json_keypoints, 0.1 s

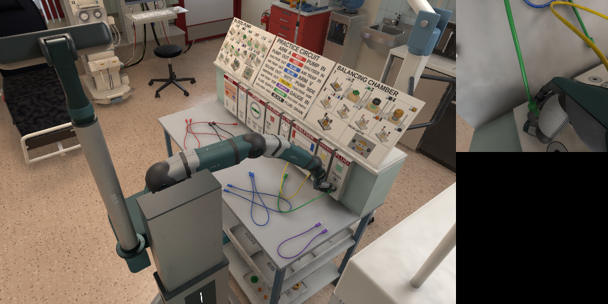R -120 -746 914, -63 -59 -51, 67 -7 -74, 5, tips 14 34 106, 18 61 110, 7 46 63. Base. Camera -675 202 1978, 65 -41 -64, -54 -84 0
{"arm": {"points": [-45.2, -674.5, 974.8, -128.4, -744.7, 922.9, -112.1, -746.3, 904.7], "thumb": [14.3, 33.5, 106.0], "index": [17.7, 60.5, 110.3], "middle": [6.6, 45.5, 62.8]}, "base": [0.0, 0.0, 0.000]}

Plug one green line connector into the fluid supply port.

{"arm": {"points": [-46.1, -674.2, 974.7, -131.6, -744.1, 925.3, -110.7, -746.2, 902.0], "thumb": [14.3, 27.5, 106.0], "index": [16.7, 65.5, 109.3], "middle": [6.6, 45.5, 62.9]}}
